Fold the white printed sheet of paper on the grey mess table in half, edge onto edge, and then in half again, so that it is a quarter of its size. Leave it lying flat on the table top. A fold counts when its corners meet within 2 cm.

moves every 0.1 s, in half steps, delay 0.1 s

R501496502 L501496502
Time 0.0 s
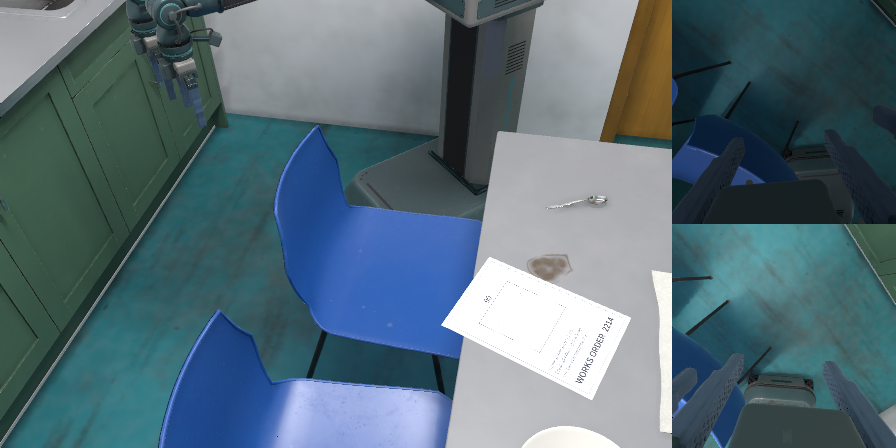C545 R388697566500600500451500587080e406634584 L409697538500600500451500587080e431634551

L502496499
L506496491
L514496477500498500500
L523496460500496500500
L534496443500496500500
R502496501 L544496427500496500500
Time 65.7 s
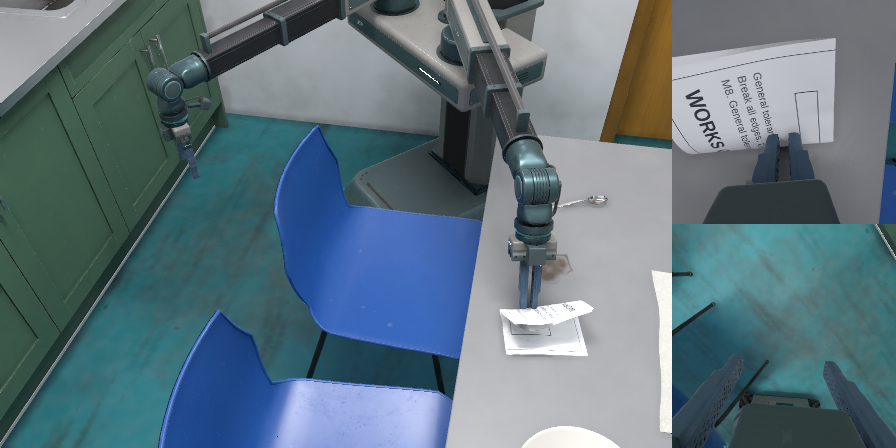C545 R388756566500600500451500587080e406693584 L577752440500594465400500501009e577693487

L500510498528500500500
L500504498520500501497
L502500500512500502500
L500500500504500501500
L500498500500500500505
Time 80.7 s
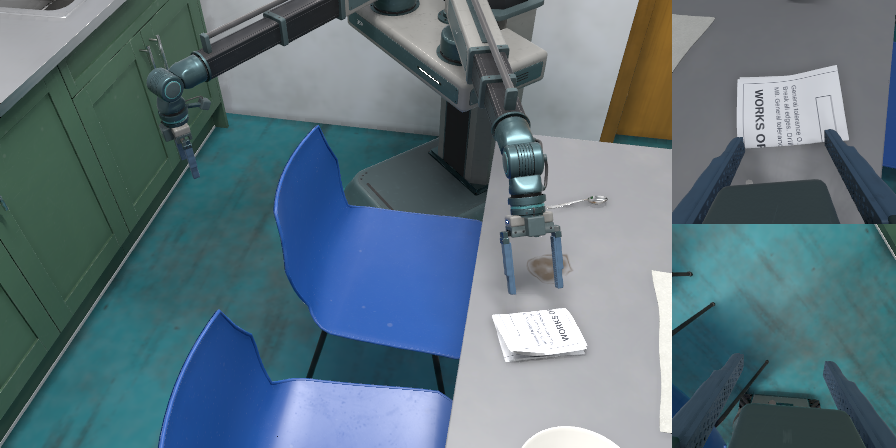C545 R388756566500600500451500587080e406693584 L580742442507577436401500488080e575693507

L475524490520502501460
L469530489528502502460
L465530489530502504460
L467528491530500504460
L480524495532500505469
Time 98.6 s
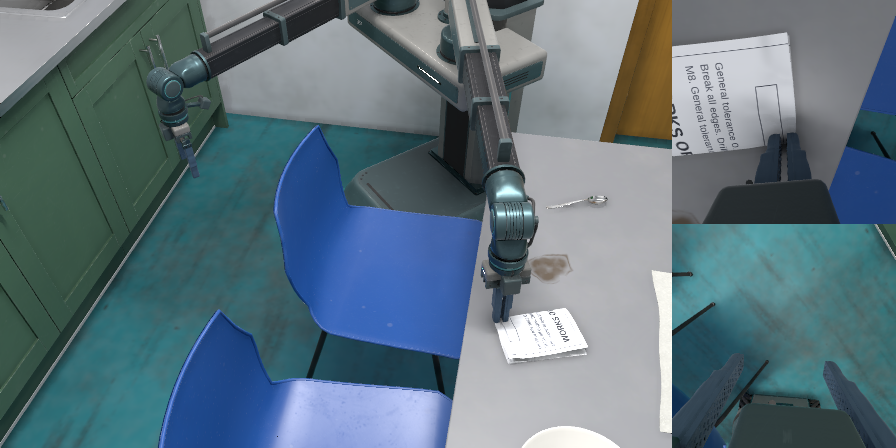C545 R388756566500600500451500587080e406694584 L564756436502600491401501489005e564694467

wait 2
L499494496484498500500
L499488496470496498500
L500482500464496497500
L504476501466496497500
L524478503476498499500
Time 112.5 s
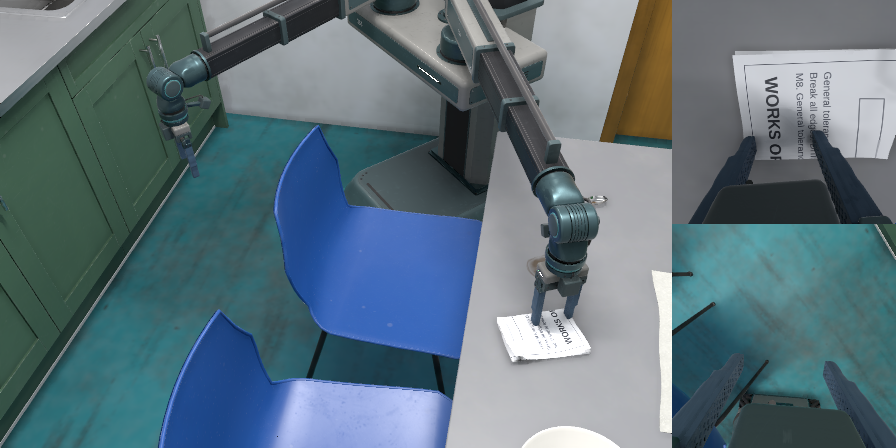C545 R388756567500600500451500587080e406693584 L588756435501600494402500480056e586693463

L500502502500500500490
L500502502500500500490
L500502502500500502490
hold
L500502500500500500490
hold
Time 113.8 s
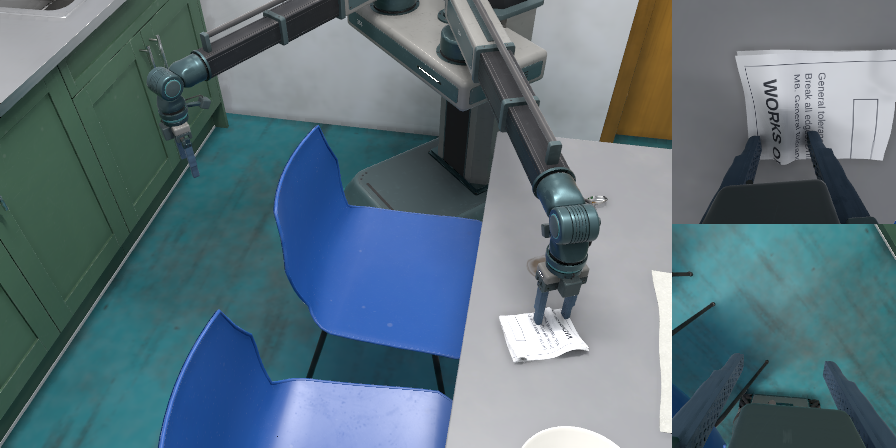C545 R388756567500600500451500587080e406693584 L588756435501600494402500480045e586693464

L500488500467500493500
L498480500463500493500
L498470500463500493500
L499464504463500493500
L499462508465500493500
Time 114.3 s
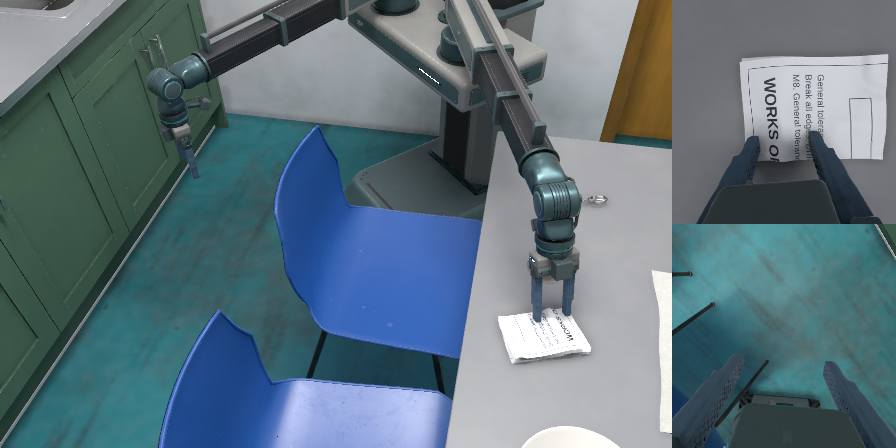C545 R388757566500600500451500587080e406694584 L588753435507594467402500480048e582694481

L493462521468500495500
L487464532472500496500
L482464540475500494500
L482464540477500495500
L485468534480500495500
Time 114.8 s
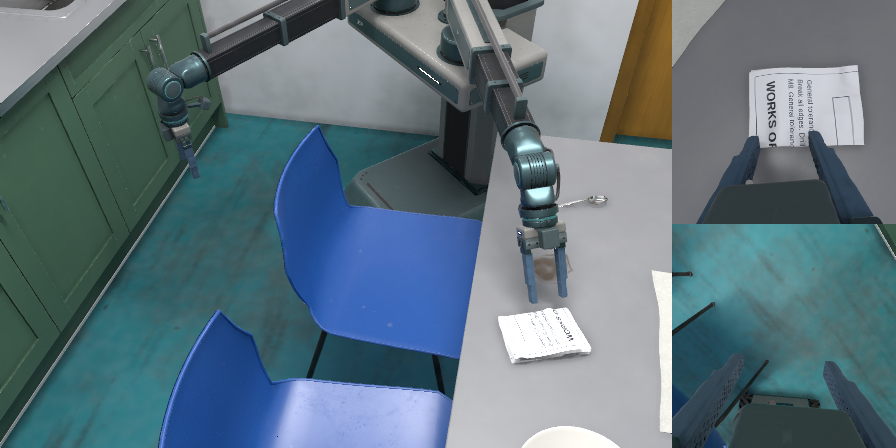C545 R388756566500600500451500587080e406693584 L585745441511581443402500480048e577693502

L490476525486500498500
L494486513492500499500
L499492506
hold
hold
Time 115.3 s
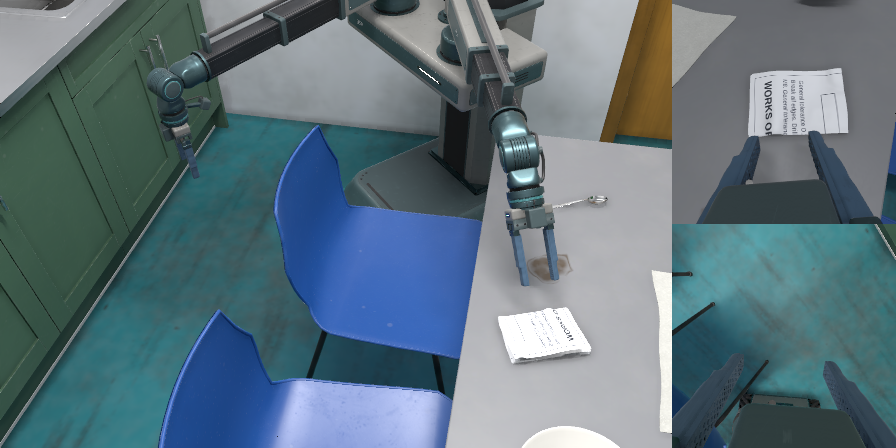C545 R388756566500600500451500587080e406693584 L583740446513574434402500480048e574693512

L509492507498504500532
L518488515494510501500
L529482524490516501500
L536478530488522500500
L540476532486524500500
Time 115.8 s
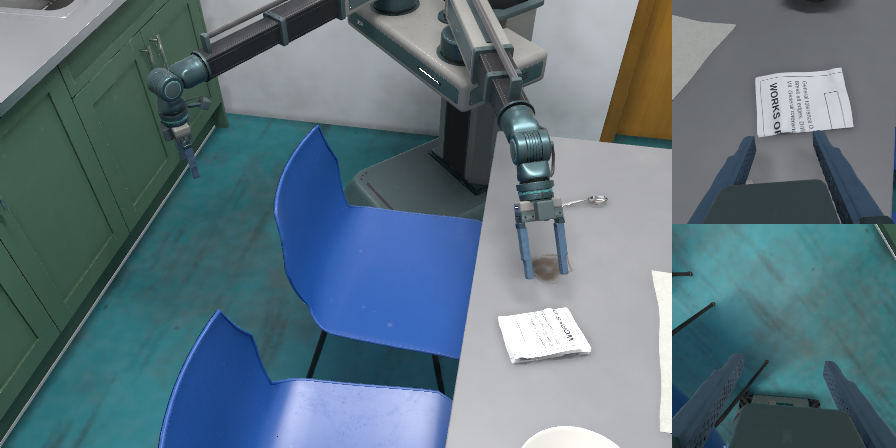C545 R388756566500600500451500587080e406693584 L587738449507571430401499489064e579693517

L540474532486524500500
L540474532486522500500
L542474532486522500500
L542474532486524500500
L540472532486524500500
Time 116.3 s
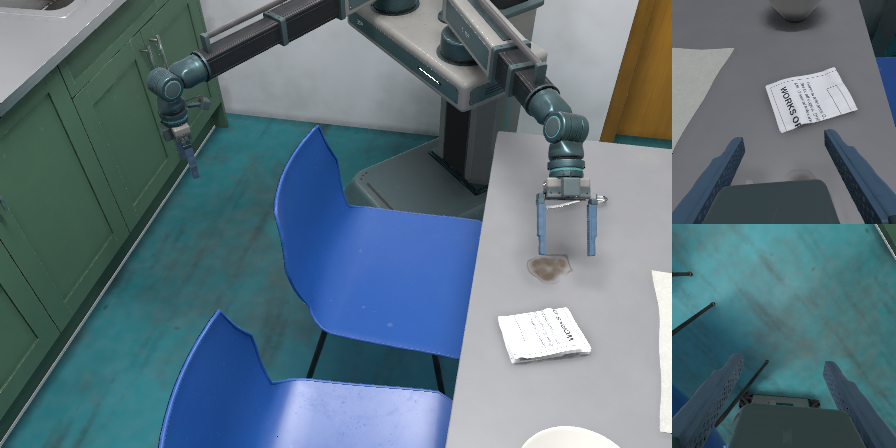C545 R388756566500600500451500587080e406693584 L598733457491562422401499510080e595693529

L532476527488520500500
L523482520492514501500
L513488510
L505494505498502500500
hold
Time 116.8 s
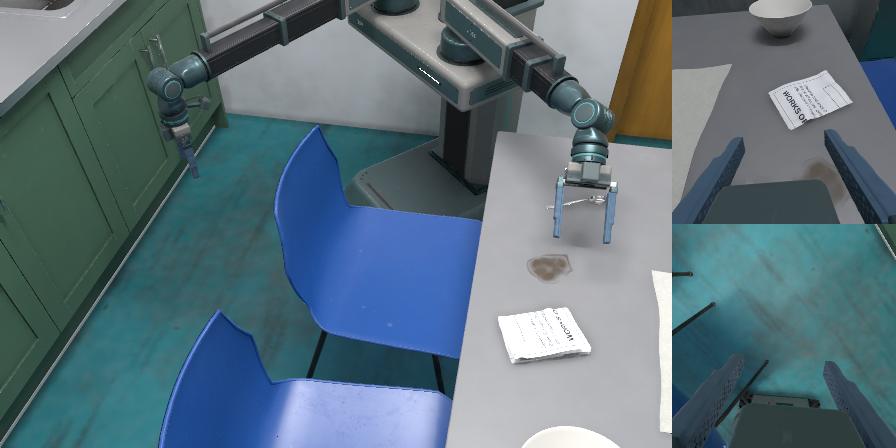C545 R388756566500600500451500587080e406693584 L604729462481556419403499523080e607693536

hold
hold
hold
hold
hold
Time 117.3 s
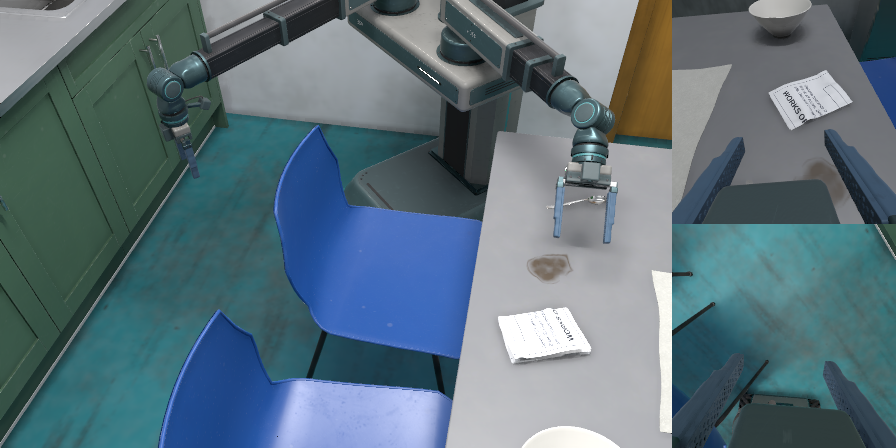C545 R388756566500600500451500587080e406693584 L604729462481556419403500523080e607693536

hold
hold
hold
hold
hold
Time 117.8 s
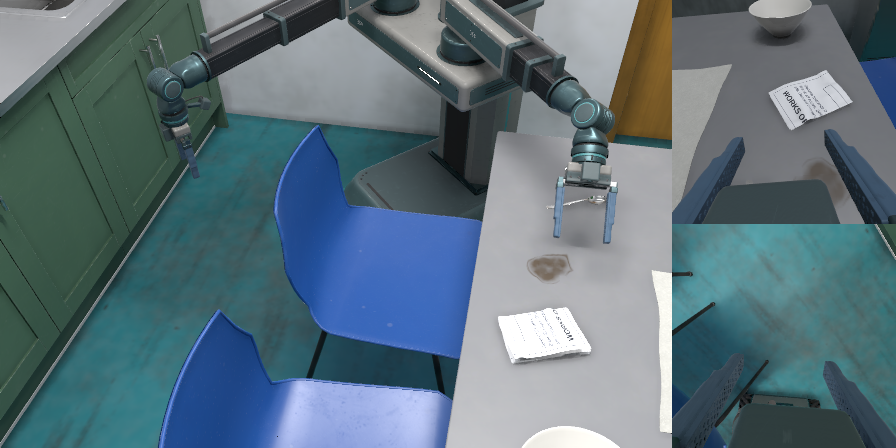C545 R388756566500600500451500587080e406693584 L604729462481556419403500523080e607693536

done
